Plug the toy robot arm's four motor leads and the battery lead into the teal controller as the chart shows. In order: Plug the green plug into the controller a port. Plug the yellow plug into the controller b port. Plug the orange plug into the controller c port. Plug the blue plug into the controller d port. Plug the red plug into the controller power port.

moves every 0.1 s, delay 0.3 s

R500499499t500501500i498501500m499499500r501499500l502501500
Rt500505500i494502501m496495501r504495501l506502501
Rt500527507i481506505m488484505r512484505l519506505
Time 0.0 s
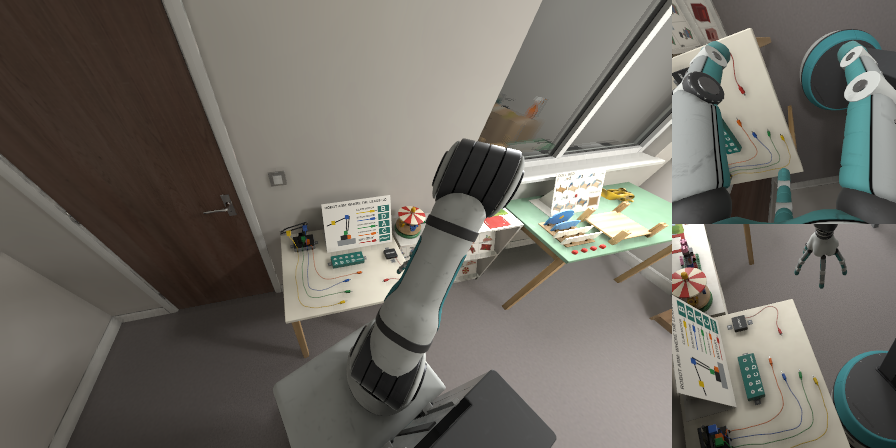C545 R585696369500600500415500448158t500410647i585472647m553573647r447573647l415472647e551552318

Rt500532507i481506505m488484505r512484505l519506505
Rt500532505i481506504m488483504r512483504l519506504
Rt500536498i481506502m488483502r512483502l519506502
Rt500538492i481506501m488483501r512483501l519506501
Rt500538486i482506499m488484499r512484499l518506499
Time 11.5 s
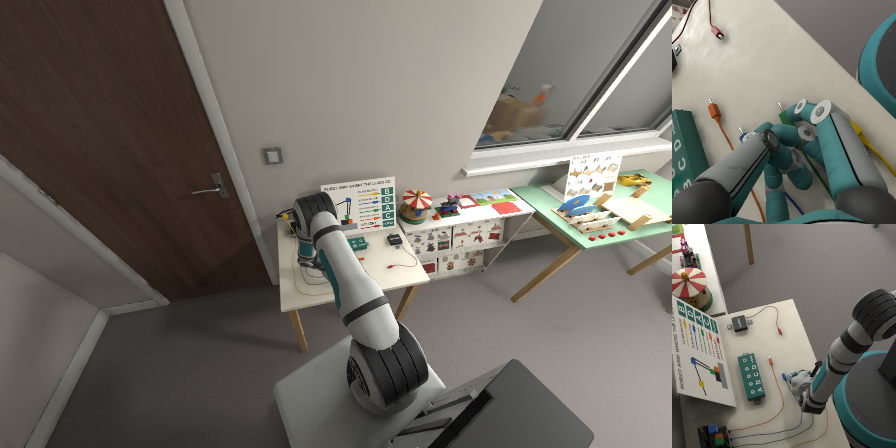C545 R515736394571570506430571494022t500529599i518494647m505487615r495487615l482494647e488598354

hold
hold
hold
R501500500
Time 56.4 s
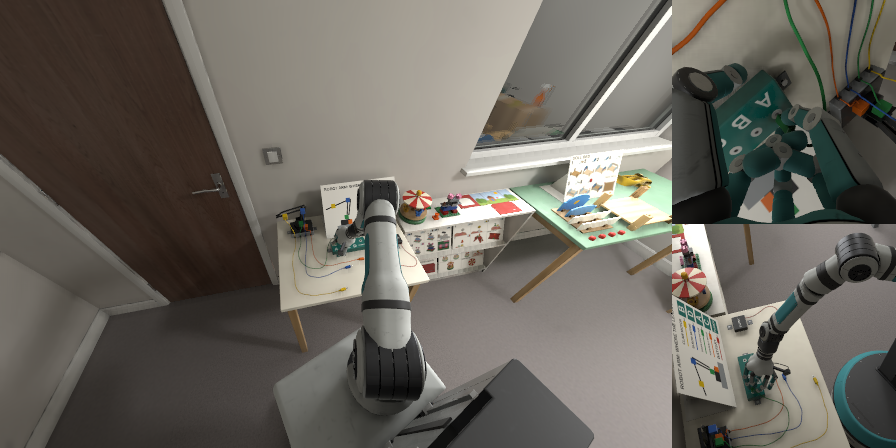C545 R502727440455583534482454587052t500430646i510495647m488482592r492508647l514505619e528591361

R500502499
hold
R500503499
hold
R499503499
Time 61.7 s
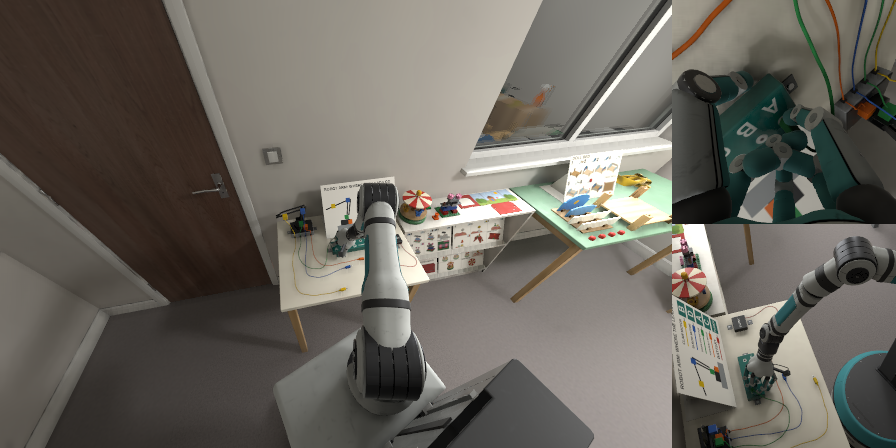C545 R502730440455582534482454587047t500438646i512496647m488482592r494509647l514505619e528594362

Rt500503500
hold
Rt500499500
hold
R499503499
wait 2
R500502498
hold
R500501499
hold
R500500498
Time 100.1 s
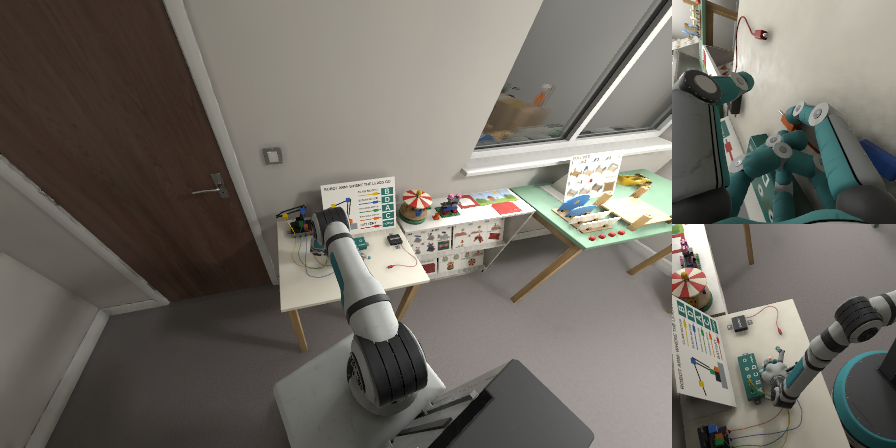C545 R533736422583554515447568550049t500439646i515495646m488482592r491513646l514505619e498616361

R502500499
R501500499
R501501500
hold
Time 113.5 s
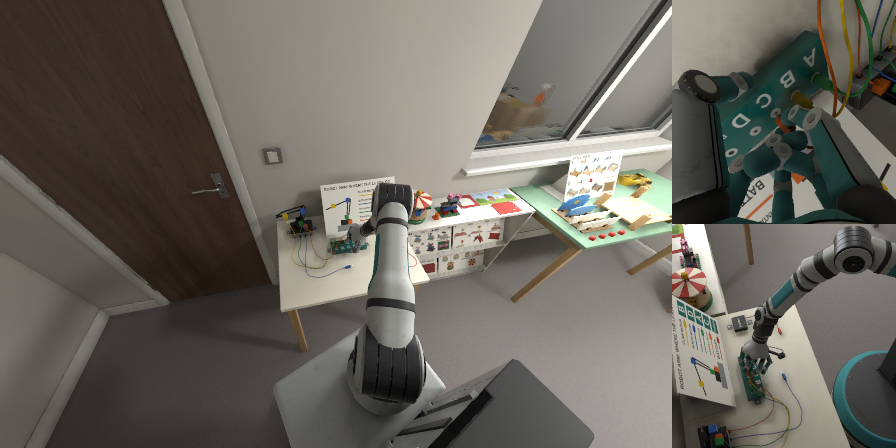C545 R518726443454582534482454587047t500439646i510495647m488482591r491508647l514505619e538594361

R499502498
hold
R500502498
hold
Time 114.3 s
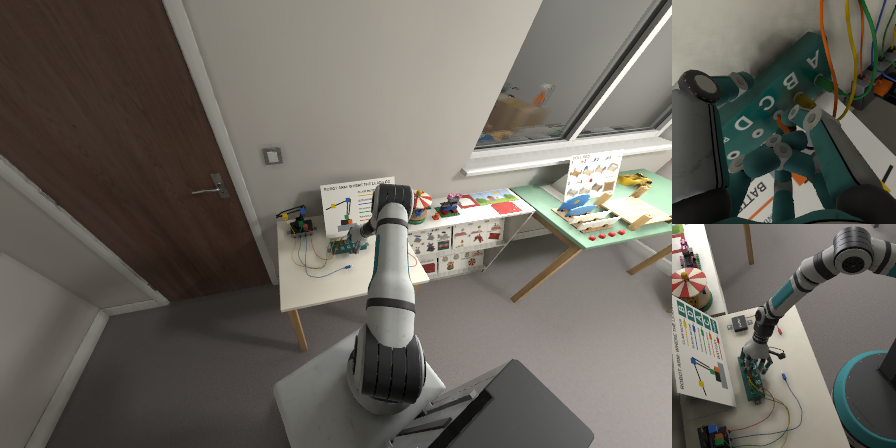C545 R518728443454582534482454587047t500439646i510495647m488482591r492509647l514505619e538595361

R500503498
R500504498
R500504498
R500504498
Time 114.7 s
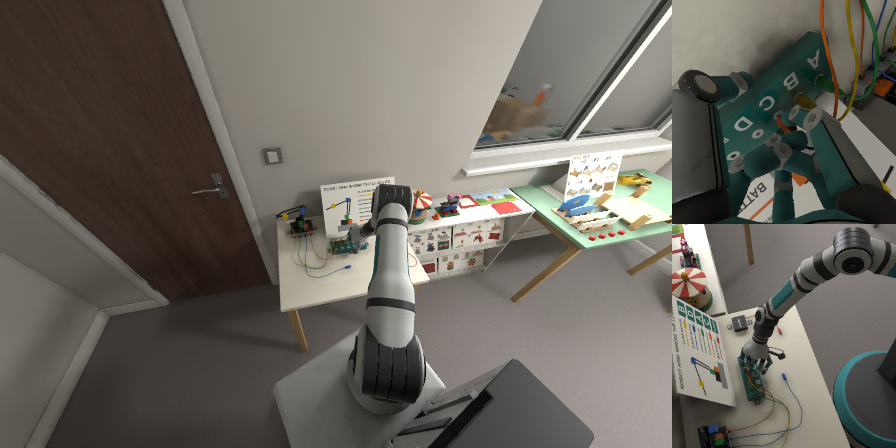C545 R518728443454582534482454587047t500439646i510496646m488482591r492509647l514505619e538595361

hold
R500504498
R500505498
hold
R499505498
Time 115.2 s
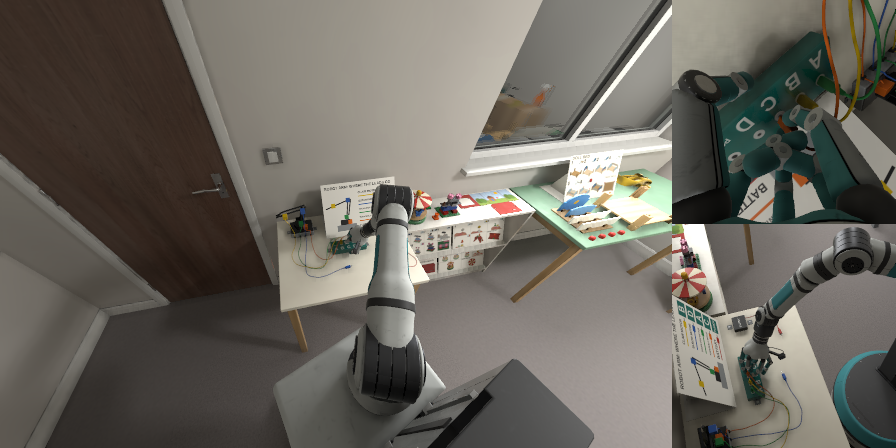C545 R519728443454582535482453587047t500439646i511496647m488482591r493510647l514505619e538596361

R499506499
R499506499
hold
R500504499
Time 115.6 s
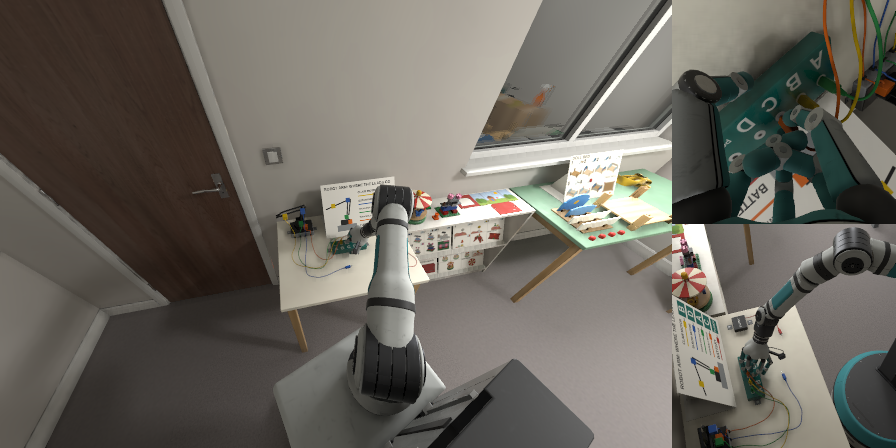C545 R519729443454582535482453587047t500439646i511497647m488482591r493510647l514505619e538596361

hold
hold
hold
hold
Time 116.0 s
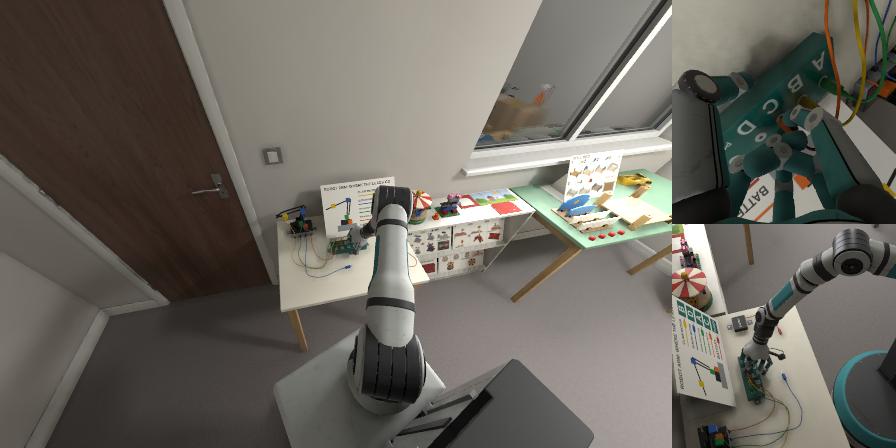C545 R519730443454582534482453587047t500439646i511497647m488482591r493510647l514505619e538597362

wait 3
R499502499
hold
hold
R500502498
R500501498
hold
R499500498
hold
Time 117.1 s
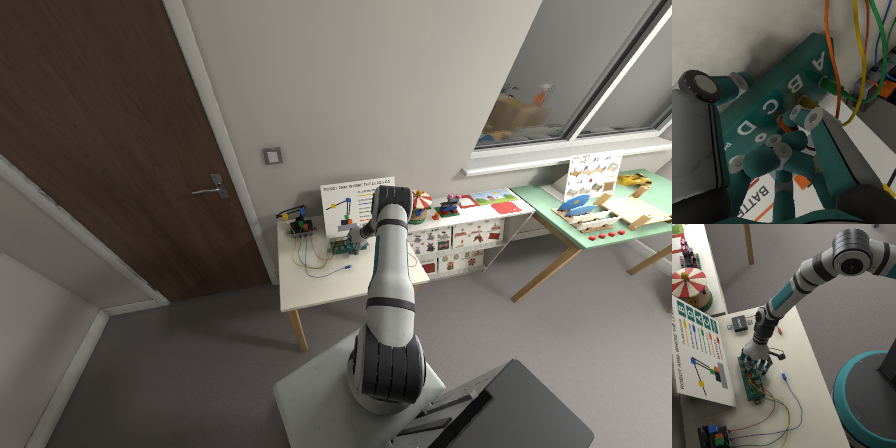C545 R519729443454582534482454587047t500439646i511496647m488482591r493510647l514505619e538597361

hold
R500500498
R500499498
hold
R500499499
R500498499
hold
R500497499
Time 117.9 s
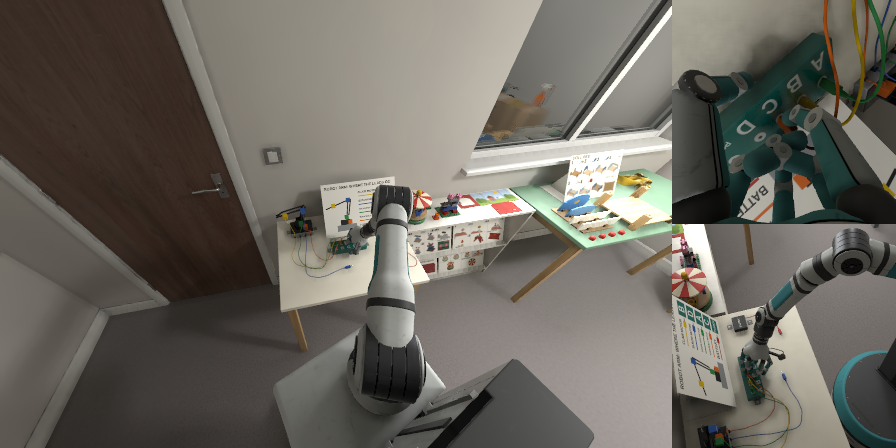C545 R518729443454582534482454587047t500439646i510496646m488482591r492509647l514505619e538596361

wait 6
Ri507498500r496506500
Ri508497500r495507500
hold
Ri509497500r496506500
Ri504500500r499502500
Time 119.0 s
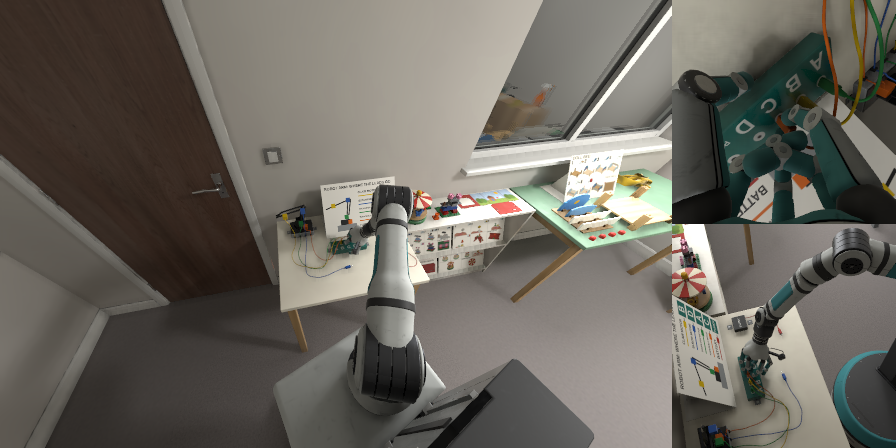C545 R518729443454582534482454587047t500439646i511495646m488482591r491509647l514505619e538596361

Rr501501500
Ri499502501
hold
hold
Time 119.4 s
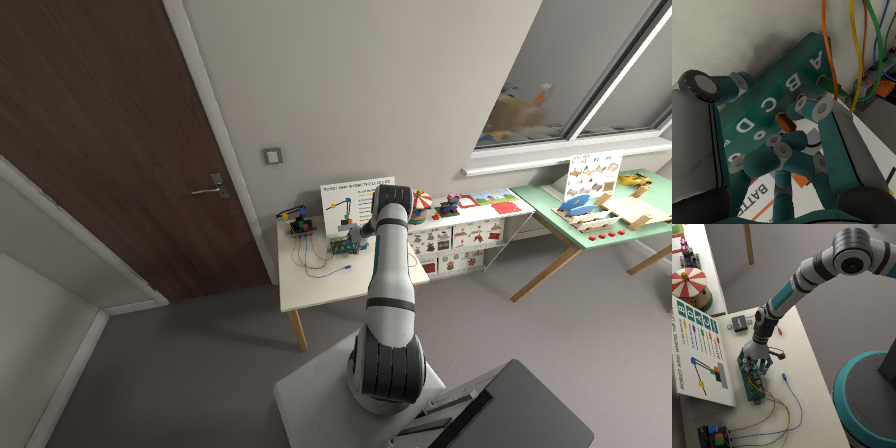C545 R519729443454582534482454587053t500439646i520492646m488482591r487516647l514505619e538596361

R501498498
R501497497
R502496497
R503496497
R503495497
R504493496
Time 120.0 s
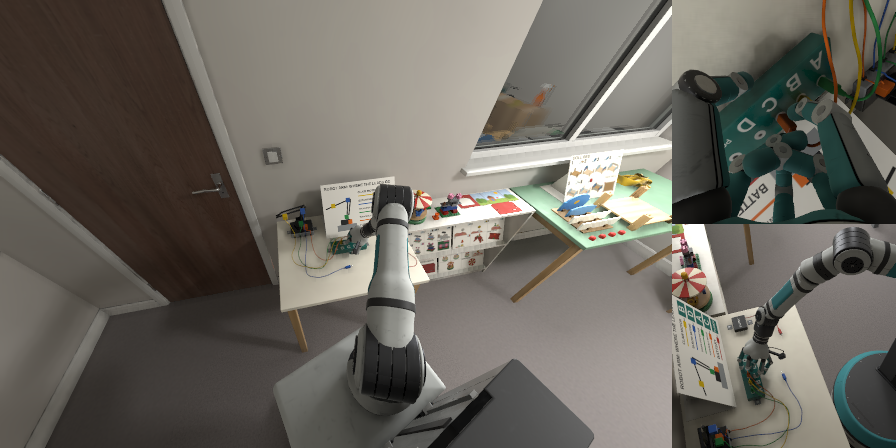C545 R519728443454582534482454587052t500439646i519494647m488482591r488516647l514505619e538595361

R505493495
R505493494
R505493494
R505491494500500499500
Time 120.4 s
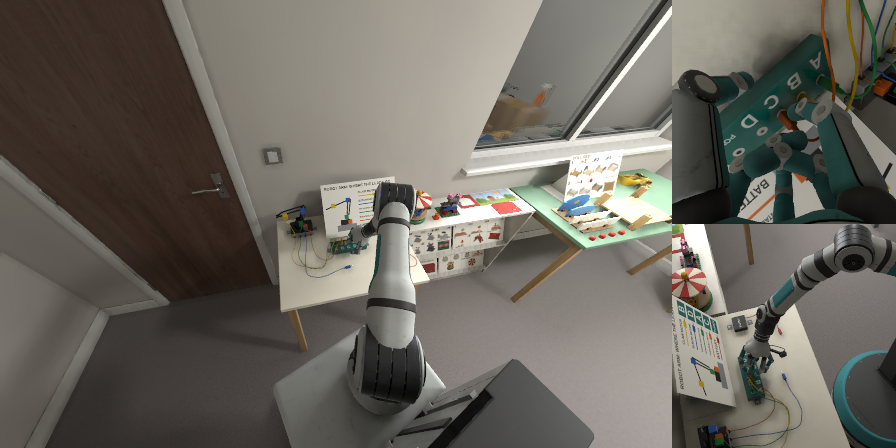C545 R520726442454582534482454587052t500439646i519494647m488482591r488516647l514505619e539593360

R504491492499497494500
R504491491498495489500
R502491490497494486500
R501492490497493484500
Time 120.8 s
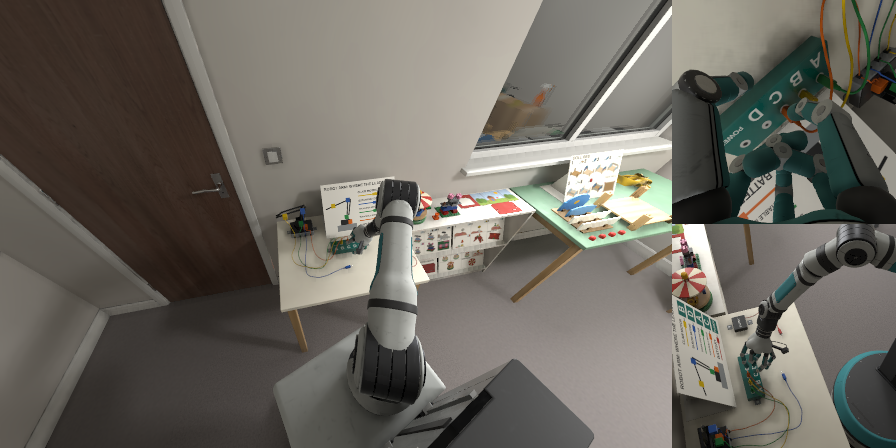C545 R523724439455582534482454587052t500439646i519494647m488482591r488516647l514505619e540590359

R501492489497493484500
R501492489497493484500
R499494488497493484500
R498495488497493484500
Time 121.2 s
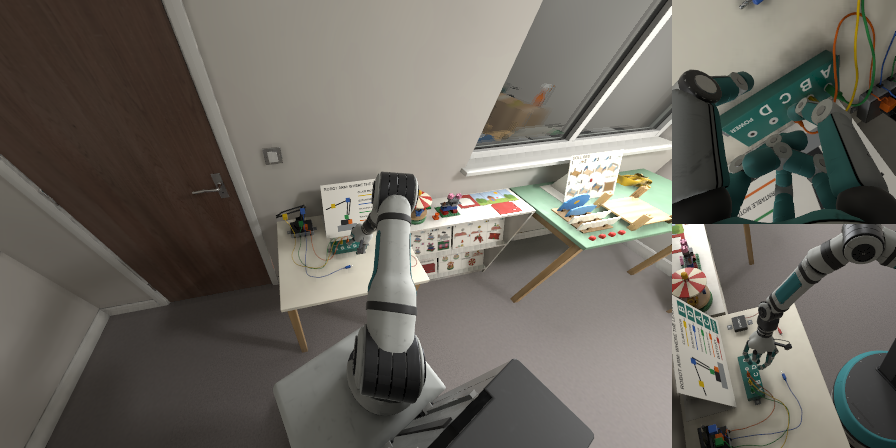C545 R524721435469591528465462586052t500439646i519494647m488482591r488516647l514505619e536583356

R497495488498494484500
R496496487498494485500
R495497487497493485500
R495498488497493484500
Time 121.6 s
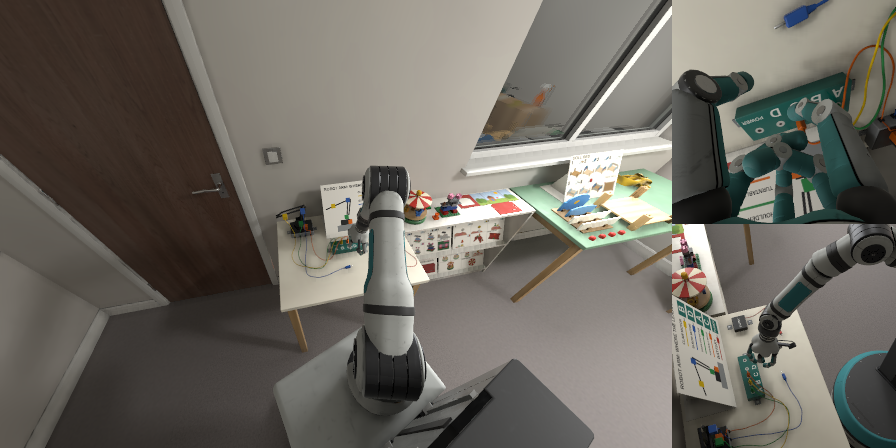C545 R525718430489597521449476583052t500439646i519494647m488482591r488516647l514505619e529577354

R495499487497493484500
R494500487497493484500
R494501487497494484500
R494503487498494484500
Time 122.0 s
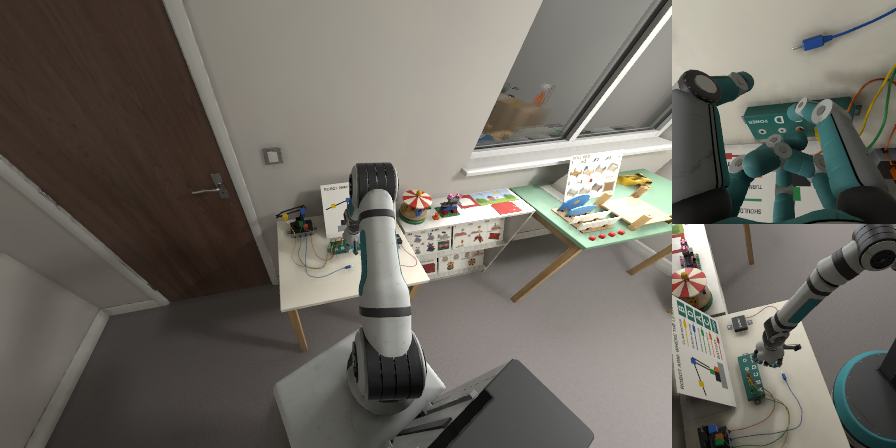C545 R523717425510598518437492577052t500439646i519494647m488482591r488516647l514505619e521575353

R493504487498493484500
R493504487497493484500
R493505489497493484500
R493506490497493484500
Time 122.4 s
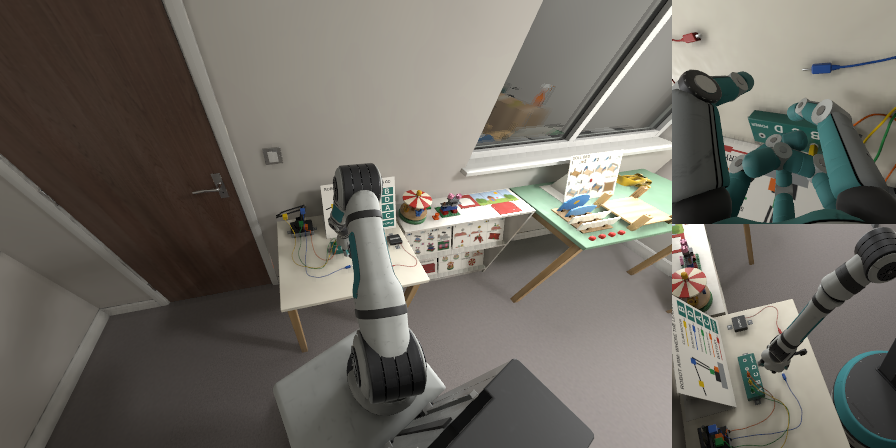C545 R522718420531594516430511570052t500439646i519494647m488482591r488516647l514505619e512576352

R493507490498493484500
R494507490498494485500
R494508491498494485500
R495509493498493484500
